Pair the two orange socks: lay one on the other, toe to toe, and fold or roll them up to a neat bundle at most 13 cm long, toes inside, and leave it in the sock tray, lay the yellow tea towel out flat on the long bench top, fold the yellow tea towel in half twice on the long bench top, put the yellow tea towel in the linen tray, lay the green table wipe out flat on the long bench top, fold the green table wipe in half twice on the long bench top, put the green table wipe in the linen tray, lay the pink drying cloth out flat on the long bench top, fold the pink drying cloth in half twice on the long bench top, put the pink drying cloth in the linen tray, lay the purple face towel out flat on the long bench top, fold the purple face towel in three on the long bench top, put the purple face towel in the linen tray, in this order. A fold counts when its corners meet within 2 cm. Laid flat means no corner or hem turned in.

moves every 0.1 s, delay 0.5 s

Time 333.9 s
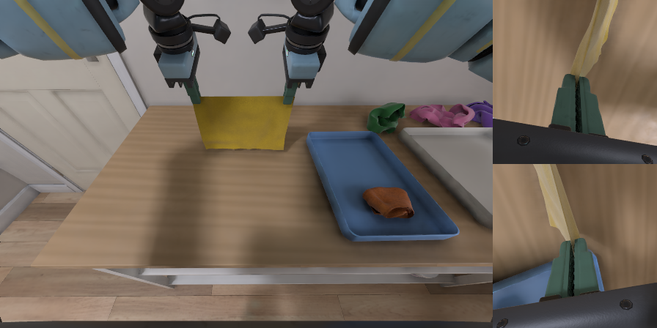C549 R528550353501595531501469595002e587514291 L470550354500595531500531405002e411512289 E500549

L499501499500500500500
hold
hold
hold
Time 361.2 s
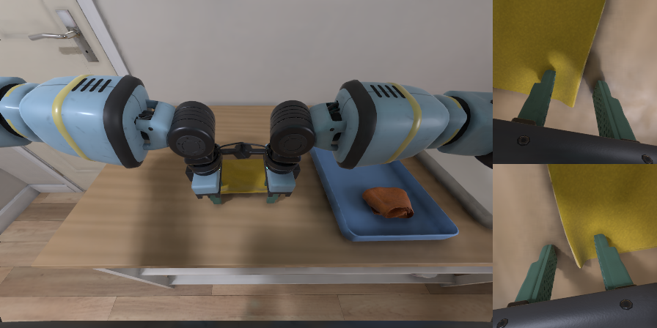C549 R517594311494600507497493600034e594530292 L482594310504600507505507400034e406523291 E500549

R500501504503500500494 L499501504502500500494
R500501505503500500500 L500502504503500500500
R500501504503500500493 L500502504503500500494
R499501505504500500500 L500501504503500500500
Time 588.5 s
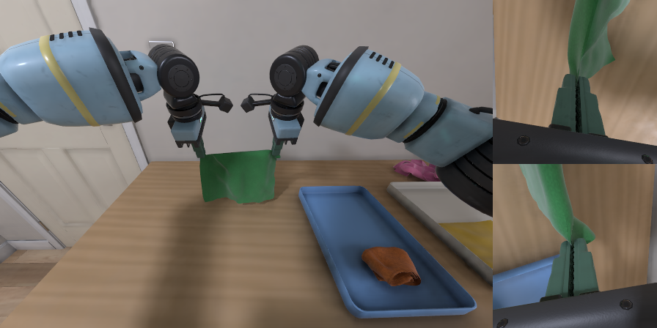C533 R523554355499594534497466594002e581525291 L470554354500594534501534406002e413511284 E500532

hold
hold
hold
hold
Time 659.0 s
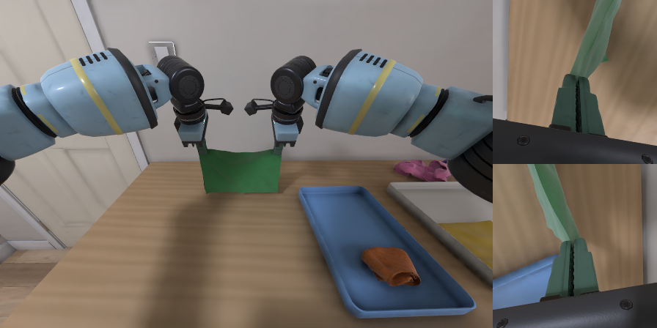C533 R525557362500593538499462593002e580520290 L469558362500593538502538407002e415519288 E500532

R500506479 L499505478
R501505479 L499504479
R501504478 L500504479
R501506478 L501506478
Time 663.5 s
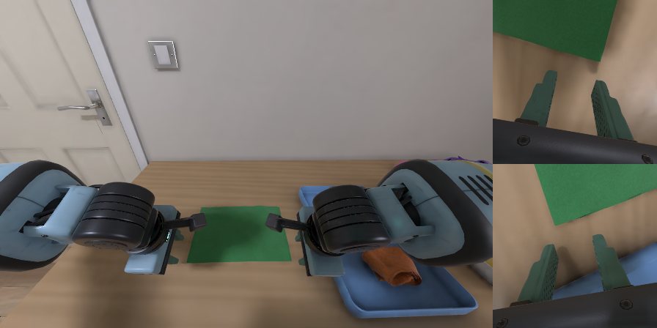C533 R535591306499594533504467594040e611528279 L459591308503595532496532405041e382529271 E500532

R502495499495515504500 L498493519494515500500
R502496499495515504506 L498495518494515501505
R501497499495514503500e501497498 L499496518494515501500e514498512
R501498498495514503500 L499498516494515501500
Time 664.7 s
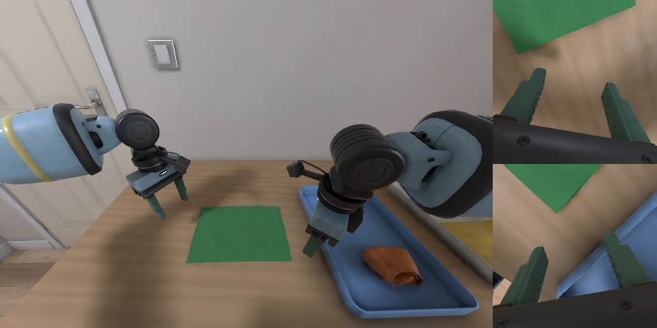C533 R537580304494599509556496583060e614526276 L453581329511599497444504417060e391529279 E500532

R478501496499509500500 L526500518500509501500
R473502496499511500500 L532501522500511501500e538498521
R472502497499511501500 L533502522500511501500
R471501498499512501500 L533501521500512501500
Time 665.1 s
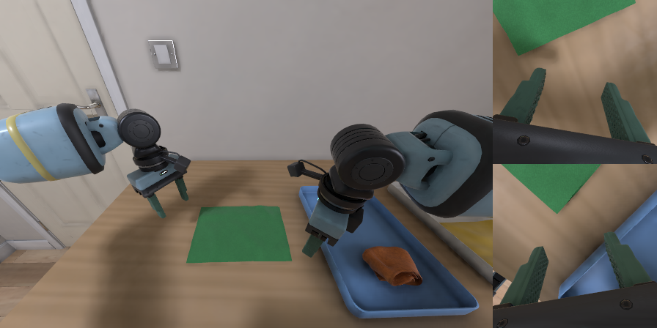C533 R537580304493599509557496582060e614526276 L453581329511599497444504417060e391529279 E500532

R471502498499514501500 L533501519500514501500
R470502498499515501500e471493511 L533501517500515501500
R470503498499516500500 L533503514500516501500
R473504499499516500500 L529503509501516501500e536501506
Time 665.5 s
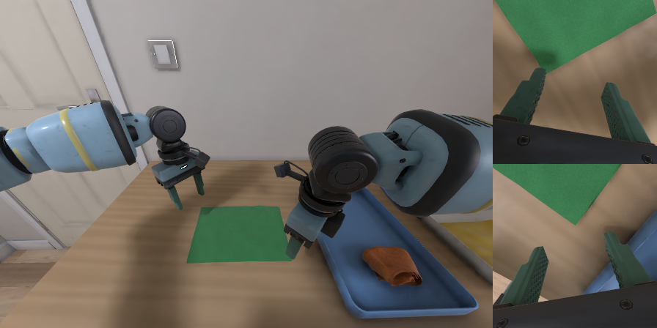C533 R526581303495599509568497573060e604524282 L466582338508600495432502427060e406529287 E500532

R476505501499516501500 L525503504501517501500
R479507504499517501500 L522504499501517501500
R480508507499517500500 L521507496501517500500
R481511510499517500500 L518511494502516500500
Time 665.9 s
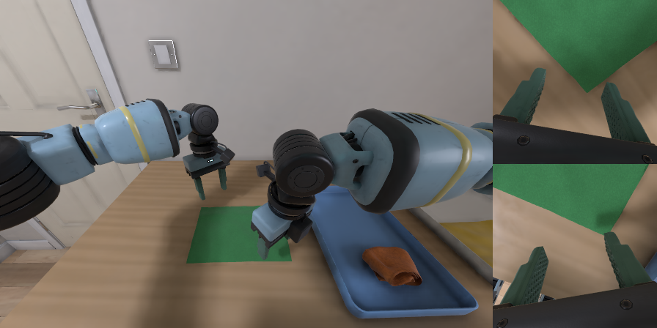C533 R513581302496600508583499556060e591522287 L480582345506600493417500444060e425531293 E500532

R483514511499517500500 L516514493502516500500
R487516510499516500500 L512516494501517500500
R490518508499515500500 L508518496501516500500e504506500
R494524504499512500500 L504525497501512500500
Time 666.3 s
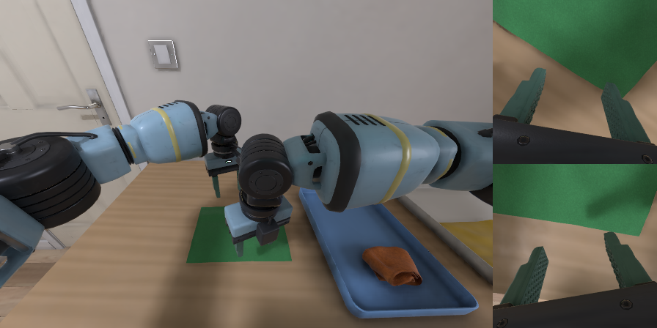C533 R503584303498600507594500533060e581522290 L490584345503600493406500466060e436532294 E500532

R498528501500508500500 L502528499501507500500
R500524499 L500524500500503500500
R500514500 L500513501
R500507500 L500507500
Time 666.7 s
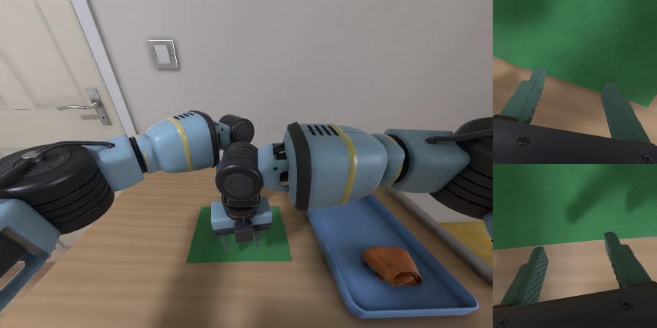C533 R497592308500600506600500509060e573527293 L495592343501600494400500490060e438536295 E500532

R501505500 L500505500
R501506500
hold
R501506500500500500493 L500504500500500500494
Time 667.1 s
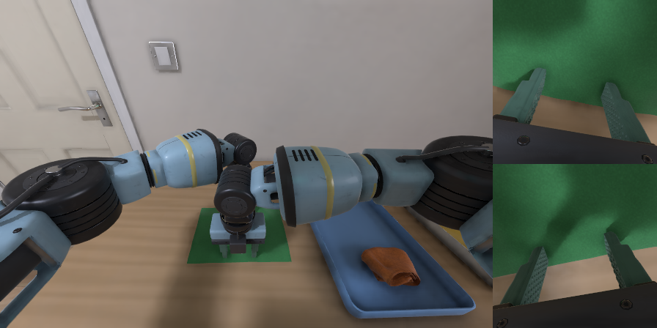C533 R496602308500600505600500502060e572532294 L496602343501600495400500497060e439541295 E500532

hold
L500504500499500500497
hold
R500506500499500500493 L500504500499500500495
hold
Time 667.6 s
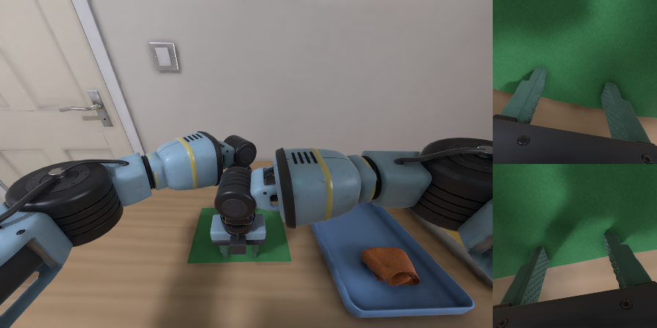C533 R496602309500600506600500502060e572532294 L496602343501600495400500497059e439542295 E500532

hold
hold
R501506500500500500493 L500504500500500500493
hold
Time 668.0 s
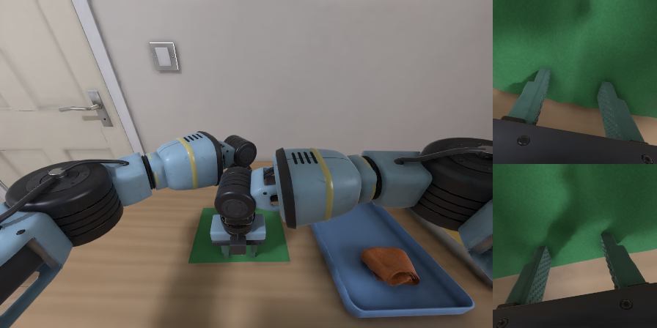C533 R496602309500600506600500502048e572532294 L496602343501600495400500497047e439542295 E500532

hold
hold
R501506500500500500493 L499504501499500500493
hold
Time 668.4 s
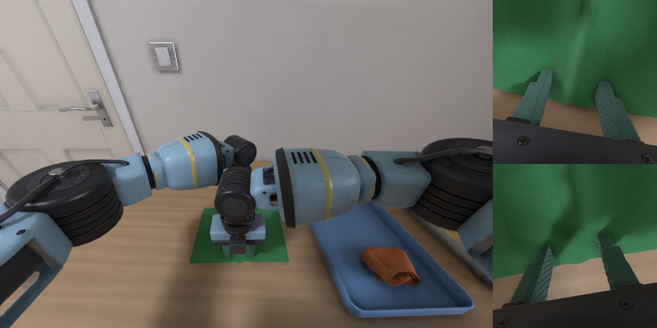C533 R496602309500600506600500502041e572532294 L496602343501600495400500497040e439542295 E500532

R500506500500500500497
hold
R501506500499499500495 L500504500500500500493
hold
R501506500500500500500
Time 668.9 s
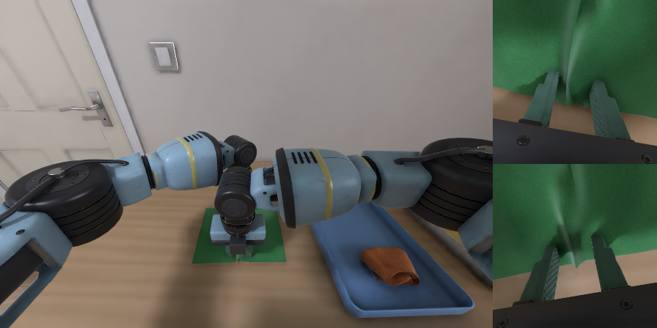C533 R496602309500600506600500502034e572532294 L496602343501600495400501497033e439542295 E500532

hold
R501506500500500500493 L499504500499500500493
hold
hold
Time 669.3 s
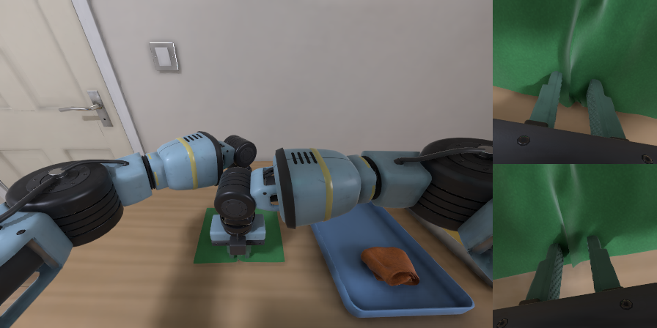C533 R496602309500600505600500502027e572532294 L496602343501600496400501498027e439542295 E500532

hold
R500506500499500500493 L499504501500500500493
hold
hold
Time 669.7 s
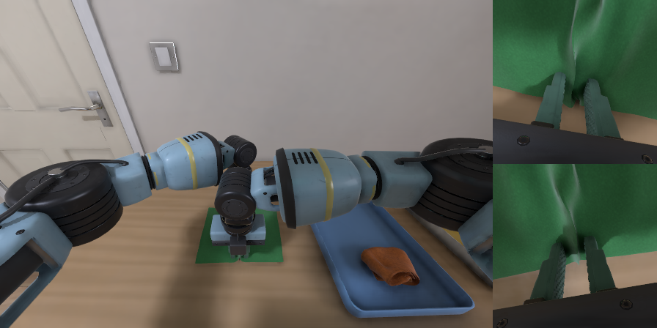C533 R496602309500600506600500502020e572532294 L496602343501600495400501498020e439542295 E500532

hold
R500506500500499500494 L499504501499500501494
hold
R501506500500500500500
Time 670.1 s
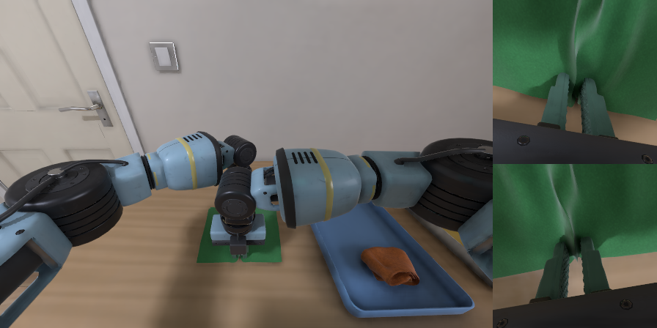C533 R496602309500600505600500502014e572533294 L496602343501600496400501498014e438542295 E500532

hold
R501506500500500500495 L500504501500499500495
hold
R500506500 L499504501500500500500
hold
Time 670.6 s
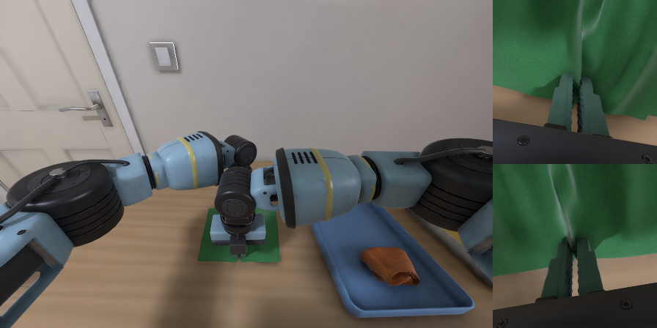C533 R496602309500600506600500502007e572533294 L496602343500600495400500498007e439542295 E500532

hold
hold
hold
hold
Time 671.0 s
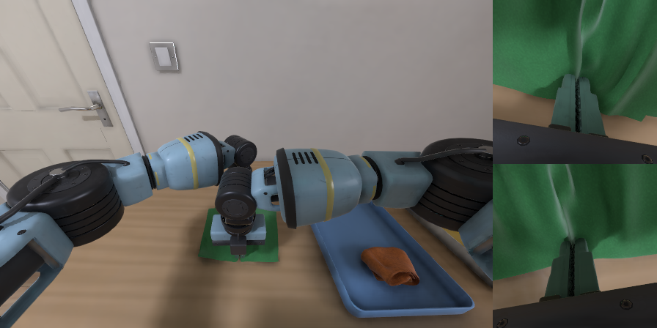C533 R496602309500600506600500502003e572532294 L496602343501600495400500497002e439542295 E500532

R500502500 L499502501
R500497500e499494499 L499499501
R500490500 L499494500
R500484500 L500490499
R500483500 L500489499
R500482501 L501488501
R500482501 L501489501
R500483500 L500490500
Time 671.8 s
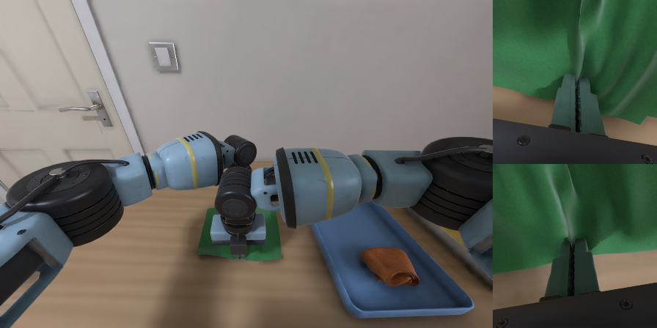C533 R496601309500600506600500502003e572531294 L496602343500600495400500497002e439542295 E500532

R500487500 L500492500
R500492500 L500495500
R500496500 L500498500
hold
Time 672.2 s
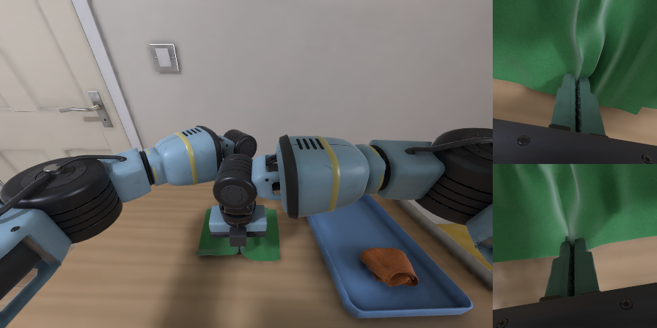C533 R496593309500600506600500502003e572528293 L496597344500600495400500497002e439539295 E500532

hold
hold
R500510500 L500505500
R500519500 L500510500
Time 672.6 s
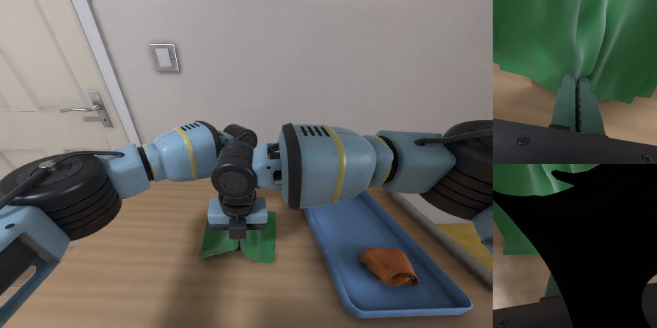C533 R496589309500600506600500502003e573526293 L496595343500600495400500497002e439538295 E500532

R500523500 L500513500
R501522500 L500514500
R501522500 L500515500
R500521501 L500515500
R499515501 L500511500
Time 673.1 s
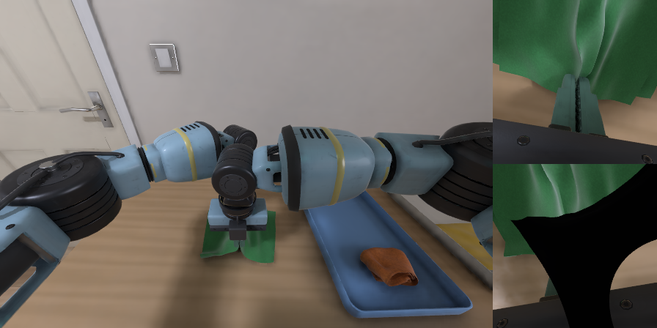C533 R496593309500600506600500502003e572528293 L496597343500600495400500497002e439539295 E500532

R499508500500500500514 L500506500500500500514
R500507500499500500506 L501506501500500500507
R501507500499500500507 L500506501500500500506
hold
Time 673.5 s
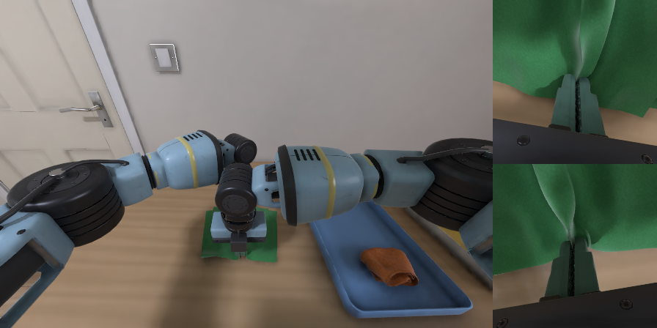C533 R497602309500600506600500502003e572534294 L496603343500600495400500497002e439543295 E500532

hold
hold
R502507500499500500509 L498506501500500501509
hold
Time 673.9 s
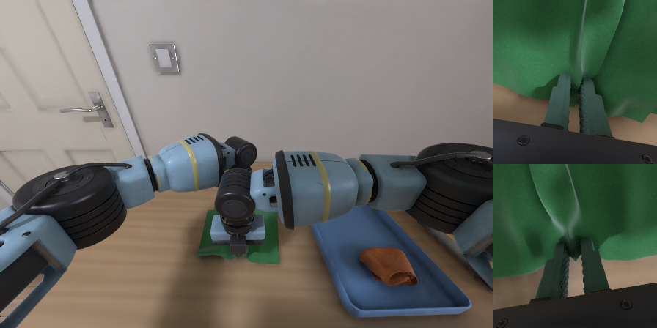C533 R496603310500600506600500502014e572534295 L497603344501600495400501497016e439543296 E500532

R502507500500500499509 L498506501499500500509
hold
R501507500499500500509 L499506501500500500508
Re500500500
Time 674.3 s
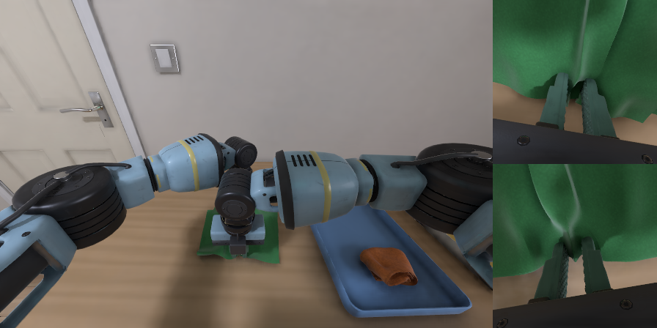C533 R496603309500600506600500502024e572534295 L497603344501600496400500497024e439543296 E500532

R501507500499500500509 L498506501500500500509
hold
R502507501500500500509 L498506501500500500509
hold
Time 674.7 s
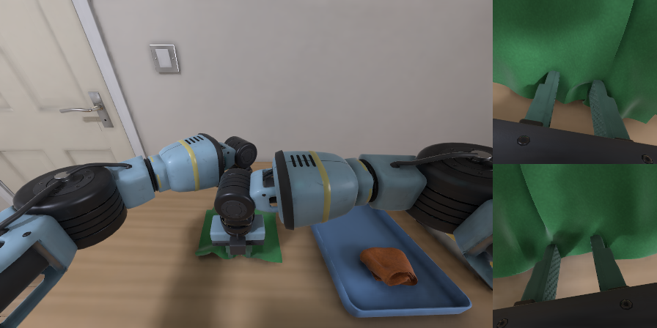C533 R496603309500600506600500502040e571534295 L497603344501600495400501497040e440543296 E500532

R502507500499501500510 L498506501500500500509
hold
hold
hold
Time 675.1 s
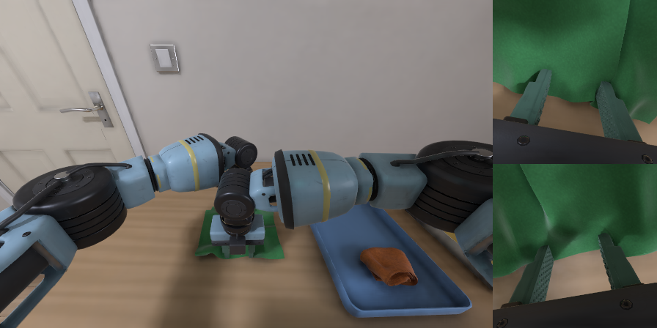C533 R496603309500600506600500502056e571533294 L497603344501600495400501497057e440543296 E500532

R502506500 L498505501
R502502500 L497500501
R502496500 L497495501
R500488500 L499487502
R499482499 L500481503
R499484498 L500484503
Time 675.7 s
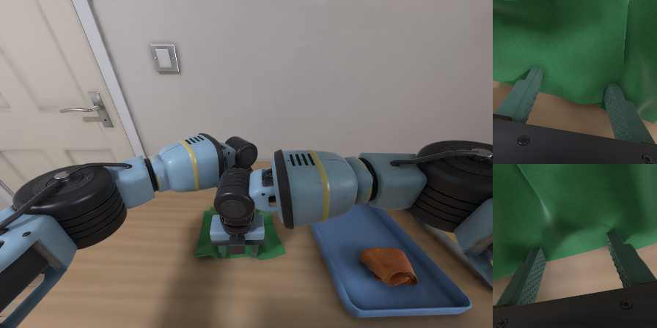C533 R496603309500600506600500502065e571533294 L497603344501600495400501497065e440543296 E500532

R500490498 L500490502
Le502494500
R500499500
L500500500
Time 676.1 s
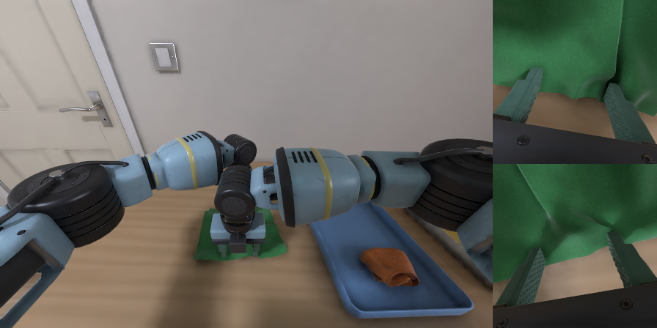C533 R496599309500600505600500502066e572531294 L496599344501600495400501497066e439541295 E500532

R500500500
R501499500500499500500 L499500500
R504495498500495500500 L496496502499496500500
R507490496501491500500 L493491505499491500500
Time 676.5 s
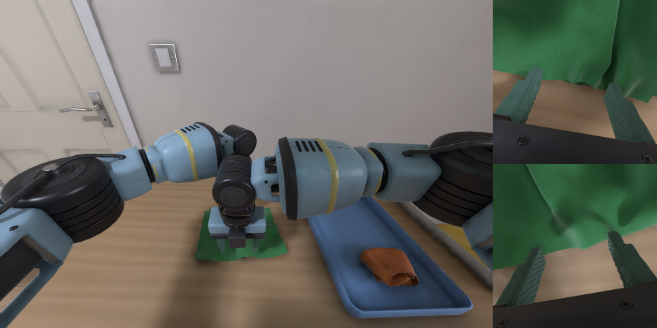C533 R496596308500600505600500502066e572530293 L496596345501600495400501497066e440539295 E500532

R510486495501487500500 L491486507499487500500
R512484494501484500504 L489484507499484500504
R513486494500483500500e516490495 L487486506499483500500
R514489496500483500500 L485490504500483500500
R516493498500483500500 L484493501500483501500
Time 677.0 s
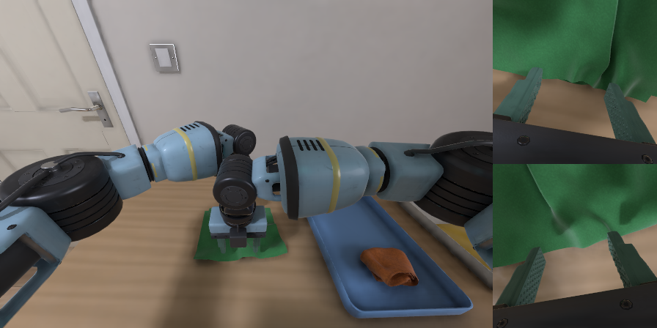C533 R497594308500600506600500507066e574529293 L495594345501600495400501493066e439538295 E500532

R517494500500483500506 L484495499500483501506e483493498
R518497501500483499500 L484496498500483500500
R519498502499483499500 L482497497500483500500
R519498503499483500500 L481497497500483500500
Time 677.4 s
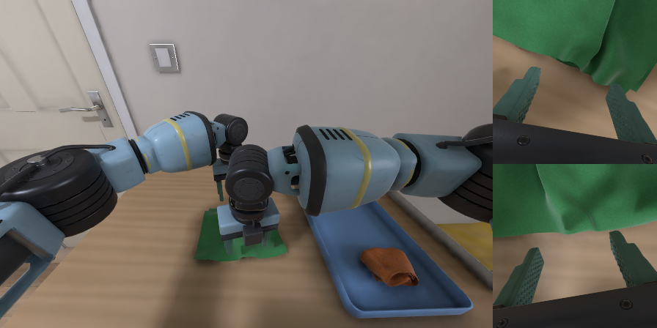C533 R503588305498600507595500530070e581525291 L490588348503600494405501470070e436535295 E500532

R519497504500483500506 L481497497500483500507
R519498504500483499500 L482498496500483501500
R518499504499483499500e515501494 L482499495500483501500
R516500505499483499500 L484499495500483501500e481495494
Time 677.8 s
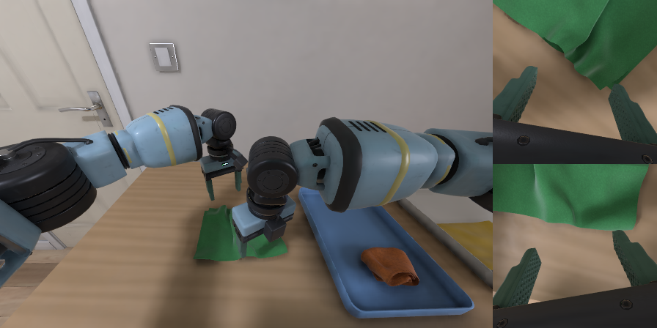C533 R510585305497600506585499553076e589526289 L483586347503600495416500446076e428533294 E500532

R514500507500483499507e511502496 L486499495501483500506
R512500508500483499500 L488500493500483501500e484496494
R511499511500483499500e505501498 L488500491500483501500
R512504513499483498500 L488505487499483502500
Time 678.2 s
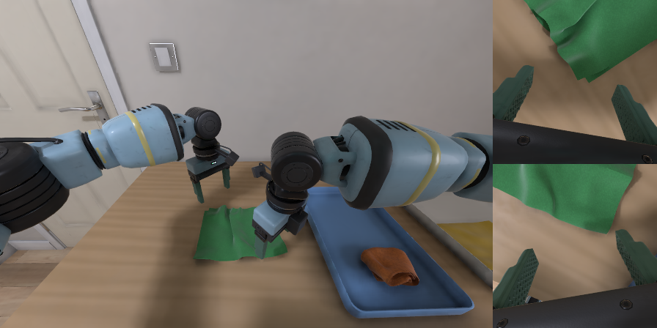C533 R519584307496600505568499573082e597527287 L475585345504600496432500426083e419533292 E500532

R510500517500483498506 L489500486501483502506
R510504518499483498500 L490505481500483502500
R508503522500483499500 L491503481500483501500
R508505524500483499500 L492503480500483501500
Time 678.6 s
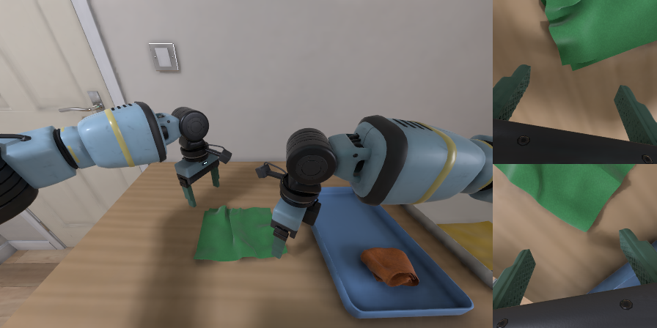C533 R525584310496600503547499588089e600529285 L469584343504600498453500411089e411530290 E500532

R507504523500483498505e492502504 L494503480500483501505
R504503518500487499500 L496503483500487501500
R502503513500492499500 L497502489500492501500
R501503507500496499500 L499502494500496501500
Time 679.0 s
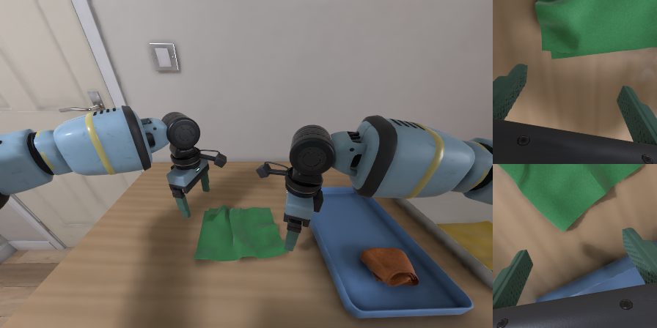C533 R530586319498600501520499598095e600531286 L464586335501600500481500402095e404529286 E500532

hold
hold
hold
R493501507500498500480 L506502508499503500480
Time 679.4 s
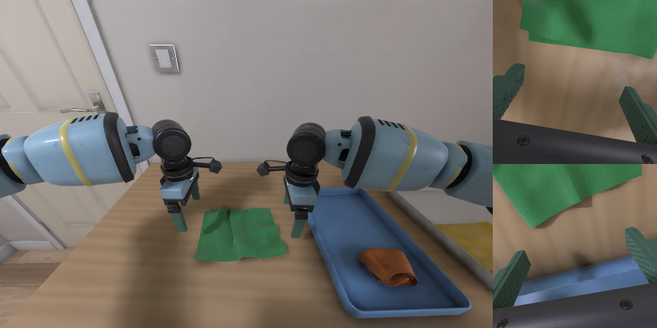C533 R532588327499600500501500600100e597534288 L462588328500600500499500400100e399529284 E500532

R487504514500495500460 L511504515499506500460
R484507517500494500500 L513507517500508500500
R485508516500495500466 L512508516501507500470
R485508515500496501500 L513509515501506500500
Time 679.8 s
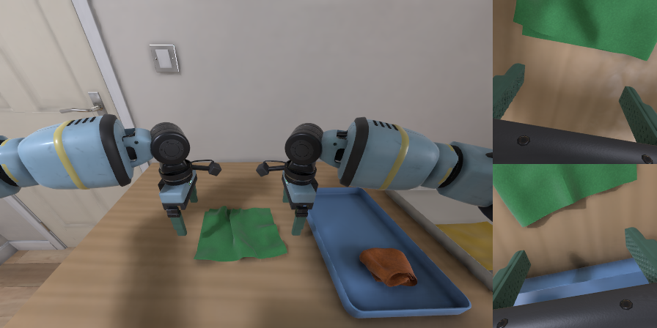C533 R532588328500600500499500600100e597534288 L462588328499600501502501400100e399529284 E500532

R486510515501497501488 L513510514500504500491
R486512514501498500500 L513512513500502500500
R487515511 L512514511
R491517507e488506503 L509518507
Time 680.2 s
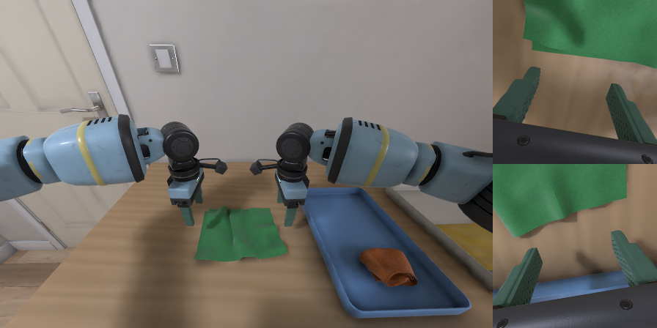C533 R527590333500600500492500600059e589535291 L466590333499600500493500400056e406531288 E500532

R496519504 L504520503
R499516501 L502517501
R500512500 L500511500
R500508500 L500508500
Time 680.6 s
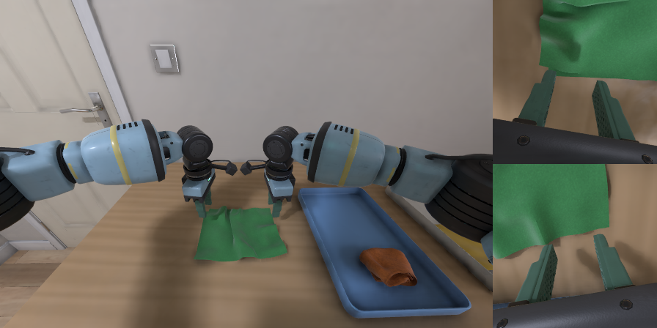C533 R521595340500600500488500599040e580539293 L472595339499600500488500401040e414535291 E500532

R500506500 L500505500
L500503500
hold
R500503500500500500494 L500502500500500499495
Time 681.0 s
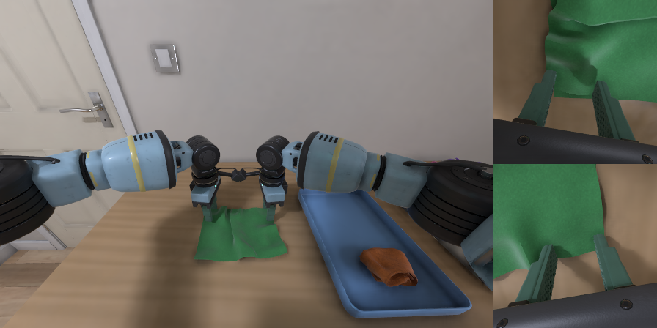C533 R519602341500600500488500599040e579542294 L474602340499600500488500401040e415539292 E500532

hold
hold
L500502501499500500497
hold
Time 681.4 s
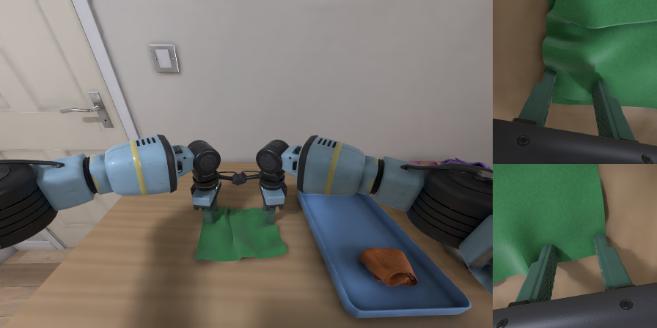C533 R519603341500600501488499599040e579542294 L474604341499600501488500401040e415539292 E500532

hold
hold
R500503500500500500494 L500502500500500500497
hold
